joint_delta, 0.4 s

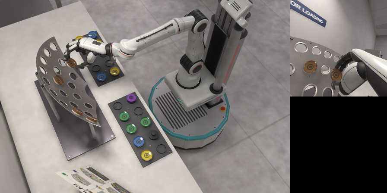R joints -2 -2 95 -88 43 95, 746 -113 1073, 70 -19 -68, 40 -69 60, 46, tips 21 32 176, 34 99 178, 9 99 177, -14 61 80, -31 59 72. Torso joints 203. Base. Camera 887 903 2254, -26 -47 -84, -88 48 0

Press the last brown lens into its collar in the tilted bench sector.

R489565471327505688485t504538489i497480495m500483494r500500500l501500501 B500500500
